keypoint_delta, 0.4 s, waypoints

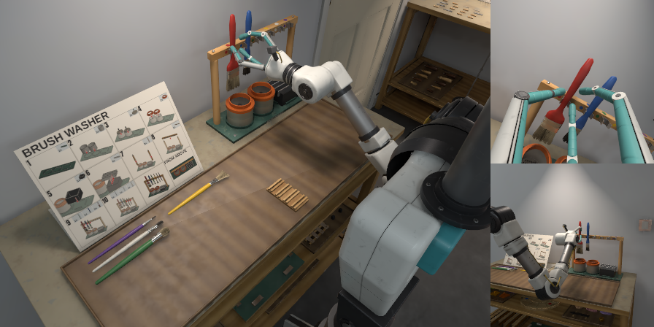R -9 544 1027, -69 1 72, 72 0 69, 32, tips 0 -23 199, 20 12 199, -19 11 199. Base. Camera 851, 1 72 70, 100 -2 0

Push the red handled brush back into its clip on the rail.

R494494509495501494501501501t500500500i500500500m500500500 B500500500
